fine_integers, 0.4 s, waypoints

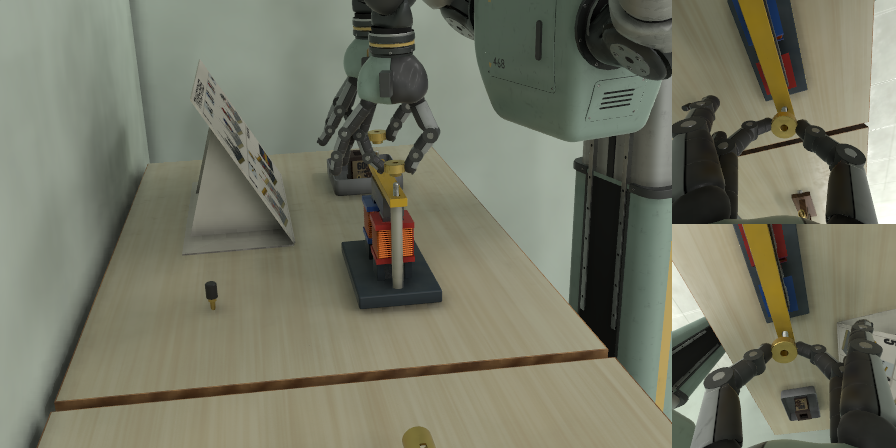R 382 -8 209, -1 0 -100, 91 -42 -1, 22, tips 0 -20 144, 23 83 143, 0 19 146, -23 80 145. L 429 159 208, -1 -1 -100, -81 58 0, 22, tips 0 21 143, 23 -78 145, 0 -19 146, -23 -77 145. Base. Camera 880 1139 517, -33 -88 -34, -93 36 -5
38177,-828,20879,-26400,-16886,183,2183,0,-2049,14404,2303,8341,14344,0,1904,14608,-2303,7997,14458,42937,15879,20832,14281,-27823,87,2228,0,2101,14342,2303,-7824,14476,0,-1898,14556,-2303,-7747,14460,0,0,0

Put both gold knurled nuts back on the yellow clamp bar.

38244,-686,20522,-26493,-16821,186,703,0,881,12943,2303,8774,14014,0,-2422,12002,-2303,7963,14474,42958,15879,20374,14340,-27828,82,827,0,-699,12971,2303,-7904,14490,0,2244,12136,-2303,-7753,14454,-37,37,-8
